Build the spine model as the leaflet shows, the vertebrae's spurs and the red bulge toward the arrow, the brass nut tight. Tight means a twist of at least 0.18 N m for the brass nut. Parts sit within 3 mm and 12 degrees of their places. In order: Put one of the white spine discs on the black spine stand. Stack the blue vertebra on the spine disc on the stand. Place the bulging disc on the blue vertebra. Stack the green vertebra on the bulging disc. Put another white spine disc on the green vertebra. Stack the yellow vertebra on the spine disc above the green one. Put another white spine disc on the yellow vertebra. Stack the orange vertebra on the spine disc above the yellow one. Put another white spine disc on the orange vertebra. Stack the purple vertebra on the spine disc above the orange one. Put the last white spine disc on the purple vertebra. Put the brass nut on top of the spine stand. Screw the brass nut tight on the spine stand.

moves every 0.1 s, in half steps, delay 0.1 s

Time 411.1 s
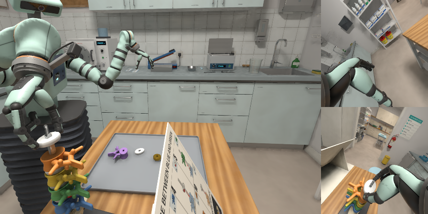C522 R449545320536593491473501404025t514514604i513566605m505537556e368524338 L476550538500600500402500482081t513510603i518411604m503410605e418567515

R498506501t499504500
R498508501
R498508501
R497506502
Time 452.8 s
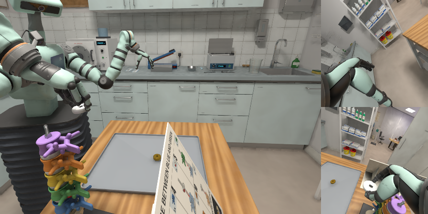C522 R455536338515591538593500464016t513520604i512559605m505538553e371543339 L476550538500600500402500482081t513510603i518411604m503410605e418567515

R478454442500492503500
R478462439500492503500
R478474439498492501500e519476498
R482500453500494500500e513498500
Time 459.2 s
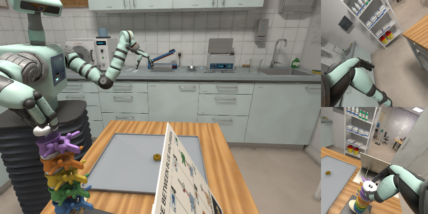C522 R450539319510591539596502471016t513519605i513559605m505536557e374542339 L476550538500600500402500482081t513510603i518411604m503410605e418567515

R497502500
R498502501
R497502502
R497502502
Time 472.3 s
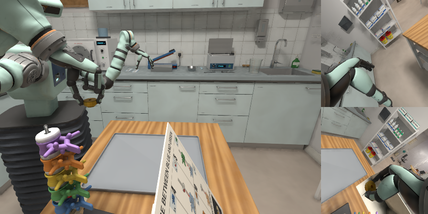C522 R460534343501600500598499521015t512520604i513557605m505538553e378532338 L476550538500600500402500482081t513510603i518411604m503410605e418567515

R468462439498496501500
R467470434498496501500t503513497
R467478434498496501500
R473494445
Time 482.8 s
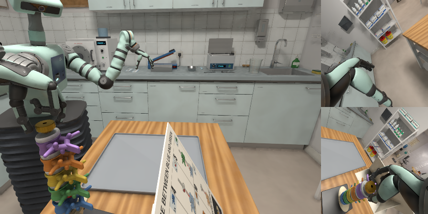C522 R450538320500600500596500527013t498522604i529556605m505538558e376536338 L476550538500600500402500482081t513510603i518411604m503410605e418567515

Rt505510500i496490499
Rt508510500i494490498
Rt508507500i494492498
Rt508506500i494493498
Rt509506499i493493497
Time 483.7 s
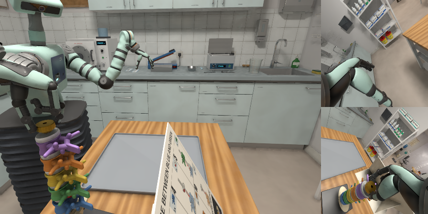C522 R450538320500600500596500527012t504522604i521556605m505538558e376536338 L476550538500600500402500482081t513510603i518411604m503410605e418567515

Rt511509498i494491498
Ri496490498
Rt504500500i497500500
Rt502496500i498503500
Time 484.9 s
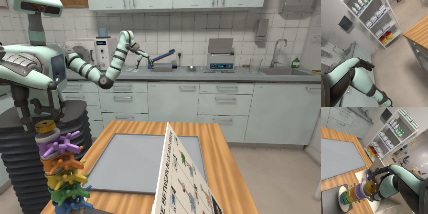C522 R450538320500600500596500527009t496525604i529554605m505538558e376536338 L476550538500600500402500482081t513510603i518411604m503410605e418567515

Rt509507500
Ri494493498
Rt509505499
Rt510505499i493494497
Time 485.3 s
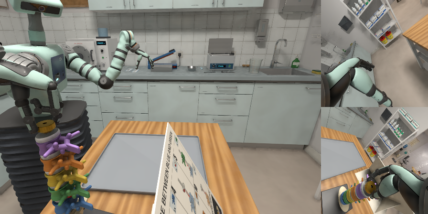C522 R450538320500600500596500527007t499526605i526552606m505538558e376536338 L476550538500600500402500482081t513510603i518411604m503410605e418567515

Rt511505499i492494497
Rt512506498i492493497
Rt512508498i493492497
Rt511509497i494491497
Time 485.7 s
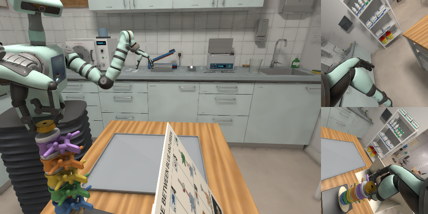C522 R450538320500600500596500527013t506521605i519557606m505538558e376536338 L476550538500600500402500482081t513510603i518411604m503410605e418567515

Rt509510497i495490497
Rt505500500i496500500
R497496502t503498500i498502500
Rt502496500i499504500
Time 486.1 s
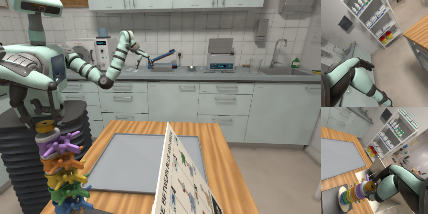C522 R450538320500600500596500527017t513519605i512559606m505538558e376536338 L476550538500600500402500482081t513510603i518411604m503410605e418567515

Rt498497500i502503500
Rt491499500i508501500
Rt485504500i514496500
Rt484508500i515493500
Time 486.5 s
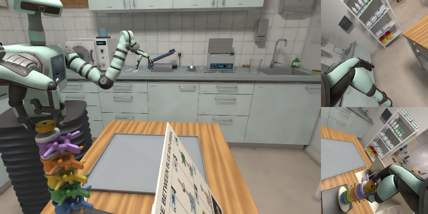C522 R450538320500600500596500527021t509517605i517562606m505538558e376536338 L476550538500600500402500482081t513510603i518411604m503410605e418567515

Rt490509500i509492500
Rt499509500i501491499
Rt506511499i495490498
Rt509510499i494490497
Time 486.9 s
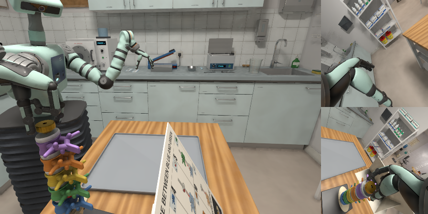C522 R450538320500600500596500527007t497526605i528552606m505538558e376536338 L476550538500600500402500482081t513510603i518411604m503410605e418567515

Rt509506500i495492498
Ri495493498
Rt509505499i493493497
Rt510505498i492494497
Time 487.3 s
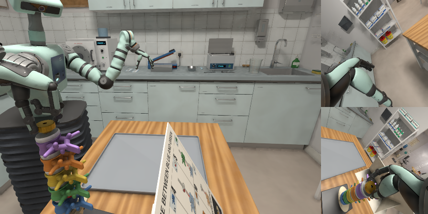C522 R450538320500600500596500527007t500526605i526552606m505538558e376536338 L476550538500600500402500482081t513510603i518411604m503410605e418567515

Rt512506498i492494497
Rt512507498i493493497
Rt512509498i494492498
Rt510510498i494491498
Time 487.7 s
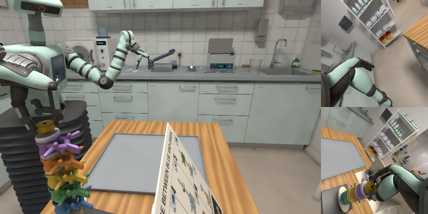C522 R450538320500600500596500527014t507521605i518557605m505538558e376537338 L476550538500600500402500482081t513510603i518411604m503410605e418567515

Rt508510498
R497496502t504499499i497501499
Rt502496499i499503499
Rt500496500i500504500
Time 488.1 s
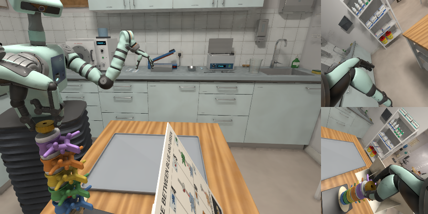C522 R450538320500600500596500527017t514519605i512559605m505538558e376537338 L476550538500600500402500482081t513510603i518411604m503410605e418567515

Rt494498500i505502500
Rt487502500i512498500
Rt484506500i516494500
Rt488508500i512492500
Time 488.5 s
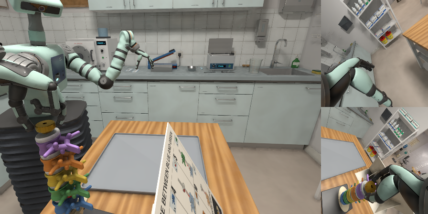C522 R450538320500600500596500527019t505517605i520560605m505538558e376537338 L476550538500600500402500482081t513510603i518411604m503410605e418567515

Rt495509500i504492500
Rt503510500i497490499
Rt508511499i494490498
Rt509507500
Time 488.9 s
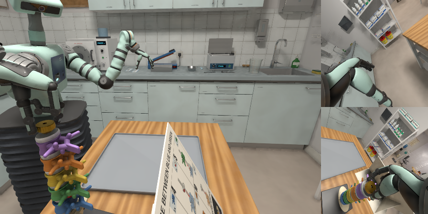C522 R450538320500600500596500527007t498526605i528552606m505538558e376537338 L476550538500600500402500482081t513510603i518411604m503410605e418567515

Ri495493498
Rt509506499i494493497
Rt510506499i493494497
Rt511506498i492494497
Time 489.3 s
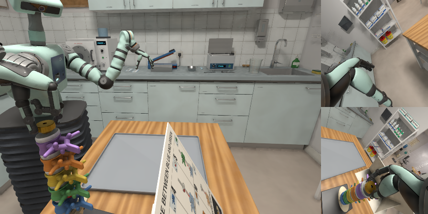C522 R450538320500600500596500527008t500525605i525553606m505538558e376537338 L476550538500600500402500482081t513510603i518411604m503410605e418567515

Rt512506498i492493497
Rt512508497i493492497
Rt511509497i494491497
Rt509510498
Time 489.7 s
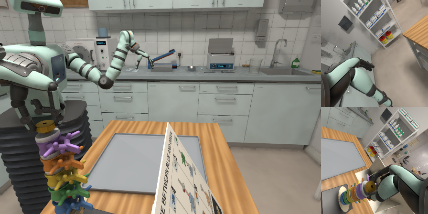C522 R450538320500600500596500527015t509520605i517557606m505538558e376537338 L476550538500600500402500482081t513510603i518411604m503410605e418567515

Rt505500500i497500500
Rt503497500i498503500
Rt502496500i499504500
Rt497497500i503503500
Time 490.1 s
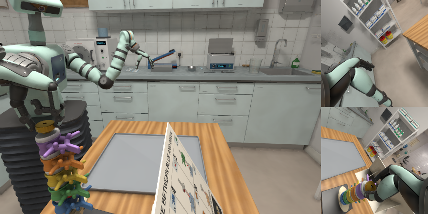C522 R450538320500600500596500527018t514518605i512560605m505538558e376537338 L476550538500600500402500482081t513510603i518411604m503410605e418567515

Rt490500500i510500500
Rt484505500i515495500
Rt484508500i513493500
Rt491509500i507492500
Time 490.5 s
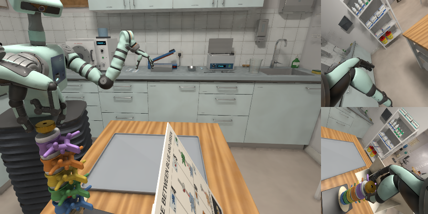C522 R450538320500600500596500527017t502518605i524559606m505538558e376537338 L476550538500600500402500482081t513510603i518411604m503410605e418567515

Rt500510500i500491499
Rt507511500i495489498
Rt508510499i494490497
Rt509506500i495493498
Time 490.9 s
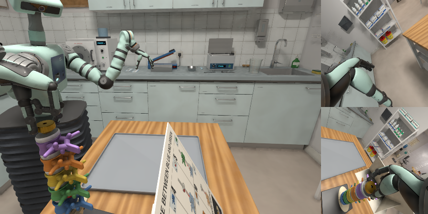C522 R450538320500600500596500527006t498526605i528552606m505538558e376537338 L476550538500600500402500482081t513510603i518411604m503410605e418567515

Rt509505499i494493497
Rt510505499i493494497
Rt511505498i493494497
Rt512506498i492494497
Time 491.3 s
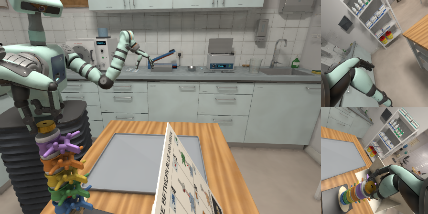C522 R450538320500600500596500527009t501524605i524554605m505538558e376537338 L476550538500600500402500482081t513510603i518411604m503410605e418567515

Rt512507498i492493498
Rt511509498i493492498
Rt510510498i495491498
hold
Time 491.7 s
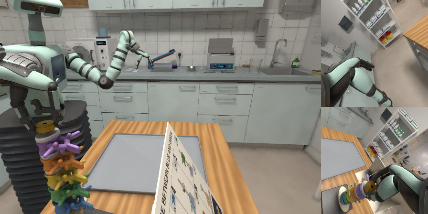C522 R450538320500600500596500527015t510520605i515558606m505538558e376537338 L476550538500600500402500482081t513510603i518411604m503410605e418567515

R497496502t504498500i498501500
Rt502496500i499504500
Rt499496499i500504499
Rt492498499i506501499
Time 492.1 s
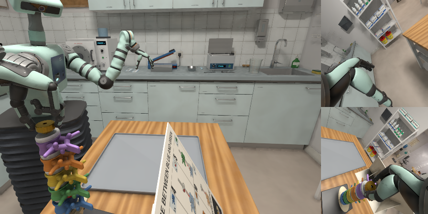C522 R450538320500600500596500527019t515518605i512561606m505538558e376537338 L476550538500600500402500482081t513510603i518411604m503410605e418567515

Rt486502500i513497500
Rt484507500i516493500
Rt488509500i510492500
Rt497509500i503492500
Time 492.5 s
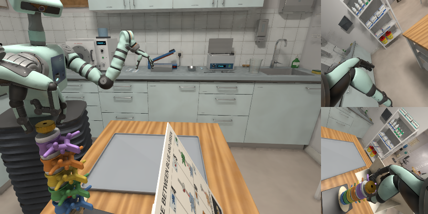C522 R450538320500600500596500527015t499520605i527557605m505538558e376537338 L476550538500600500402500482081t513510603i518411604m503410605e418567515

Rt505510500i496490499
Rt509511499i494490497
Rt509507500i495492498
Rt508506500i494493498
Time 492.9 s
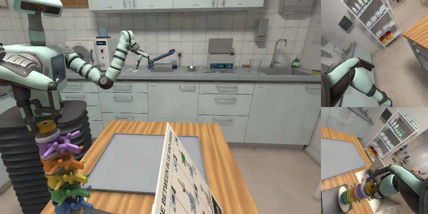C522 R450538320500600500596500527006t499526605i527552605m505538558e376537338 L476550538500600500402500482081t513510603i518411604m503410605e418567515

Rt509505499
Rt510505498i493494497
Rt511506498i492494497
Rt512507498i492493497
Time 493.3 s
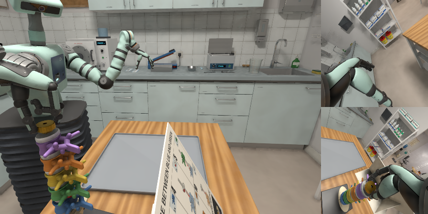C522 R450538320500600500596500527010t502524604i524554606m505538558e376537338 L476550538500600500402500482081t513510603i518411604m503410605e418567515

Rt512508498i493492497
Rt511509498i494491498
hold
Rt504500500i496500500
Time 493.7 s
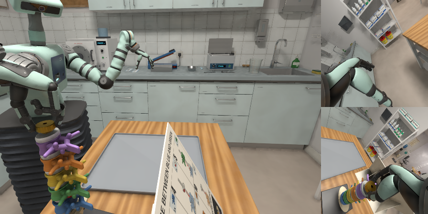C522 R450538320500600500596500527015t511520605i515558606m505538558e376537338 L476550538500600500402500482081t513510603i518411604m503410605e418567515

Rt503497499i498503499
Rt501496499i499504499
Rt496497500i504502500
Rt488500500i511499500
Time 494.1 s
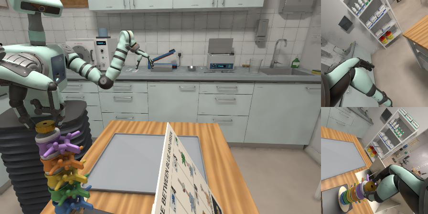C522 R450538320500600500596500527020t514517604i512561605m505538558e376537338 L476550538500600500402500482081t513510603i518411604m503410605e418567515

Rt484505500i516495500
Rt486508500i513493500
Rt494509500i506492500
Rt502510500i498490499
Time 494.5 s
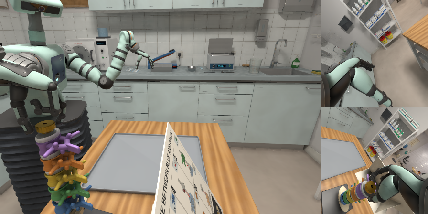C522 R450538320500600500596500527013t497521605i529556606m505538558e376537338 L476550538500600500402500482081t513510603i518411604m503410605e418567515

Rt507511499i494489497
Rt509507500i494492498
hold
Rt508506500
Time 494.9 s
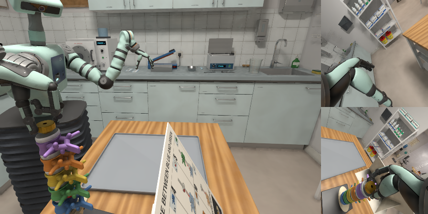C522 R450538320500600500596500527006t499526605i527552605m505538558e376537338 L476550538500600500402500482081t513510603i518411604m503410605e418567515

Rt509506499i495493497
Ri493493497
Rt510506498i493494497
Rt510506498i493493497
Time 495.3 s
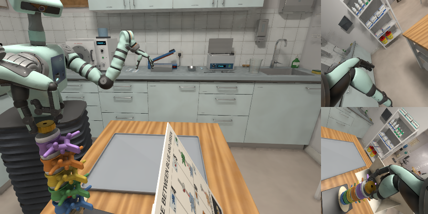C522 R450538320500600500596500527010t501524605i524554606m505538558e376537338 L476550538500600500402500482081t513510603i518411604m503410605e418567515

Rt510507498
Ri496492497
Rt503500500i498500500
Rt501498500i500502500
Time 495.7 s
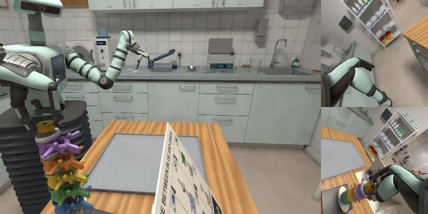C522 R450538320500600500596500527014t507521604i519557605m505538558e376537338 L476550538500600500402500482081t513510603i518411604m503410605e418567515

Rt500496500i501504500
Rt498497500i502502500
Rt494500500i505500500
Rt491504500i509496500
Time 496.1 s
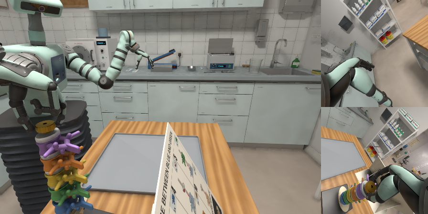C522 R450538320500600500596500527019t506517605i520560606m505538558e376537338 L476550538500600500402500482081t513510603i518411604m503410605e418567515

Rt490507500i508494500
Rt494507500i504494500
Rt501508500i499492499
Rt507510500i495490498
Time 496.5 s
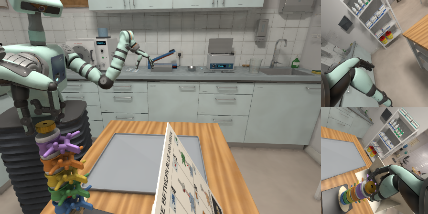C522 R450538320500600500596500527010t496524605i529554606m505538558e376537338 L476550538500600500402500482081t513510603i518411604m503410605e418567515

Rt508510499i494490497
Rt508506500i495493498
Rt508505500
hold
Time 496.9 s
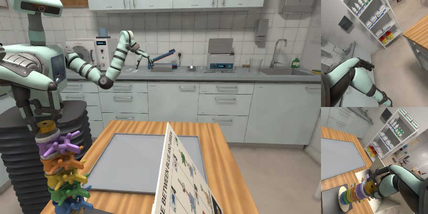C522 R450538320500600500596500527005t499527605i526551605m505538558e376537338 L476550538500600500402500482081t513510603i518411604m503410605e418567515

Ri496493498
hold
Rt508506500i496494498
hold
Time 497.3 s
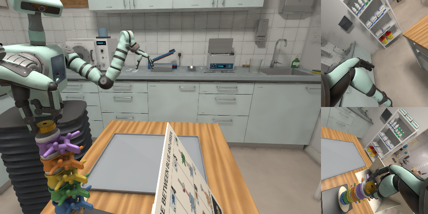C522 R450538320500600500596500527006t500526605i526552605m505538558e376537338 L476550538500600500402500482081t513510603i518411604m503410605e418567515

Rt508506499i496493498
Ri496493498
Rt499499500i501501500
Rt497497500i503503500
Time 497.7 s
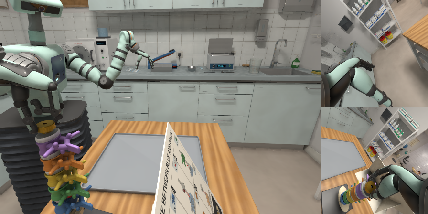C522 R450538320500600500596500527008t501525605i525553606m505538558e376537338 L476550538500600500402500482081t513510603i518411604m503410605e418567515

Rt496497500
Rt497499500i503501500
Rt497501500
Ri502499500
